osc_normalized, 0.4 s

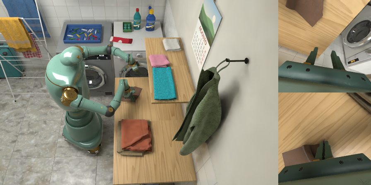R 556 -71 889, 41 -23 -88, -49 -87 0, 4. L 613 169 1011, 43 7 -90, -25 97 -4, 44. Base. Camera 490 -1166 2450, 6 60 -80, 100 -6 3

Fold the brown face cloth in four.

[-0.024, -0.132, 0.072, 0.043, -0.010, 0.258, 1.00, 0.022, -0.139, -0.124, 0.021, -0.007, -0.091, 0.11, 0.000, 0.000, 0.000]
